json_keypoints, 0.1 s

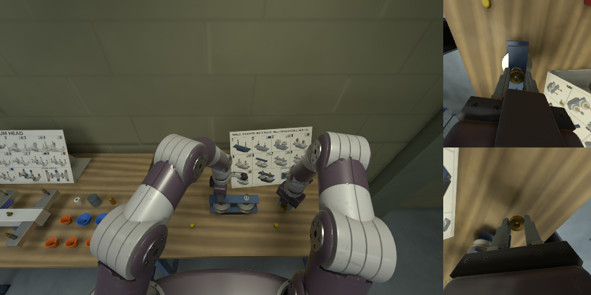R 418 -278 99, 1 0 -100, -76 -65 -1, 30. L 453 -6 131, 0 -1 -100, 99 -16 1, 31. Base. Camera 25 -2 835, 72 -1 -70, -1 -100 0
{"right": {"points": [416.4, -278.1, 219.0, 437.1, -261.7, 99.3, 399.0, -294.5, 98.8]}, "left": {"points": [452.0, -5.0, 250.6, 477.7, -9.7, 130.8, 427.4, -1.8, 130.5]}, "base": [0.0, 0.0, 0.000]}

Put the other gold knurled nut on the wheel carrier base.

{"right": {"points": [406.8, -278.2, 271.0, 414.8, -271.2, 151.1, 399.4, -284.5, 151.0]}, "left": {"points": [451.5, -4.5, 249.8, 460.7, -11.5, 129.9, 444.2, 0.5, 129.7]}, "base": [0.2, 0.1, 0.000]}
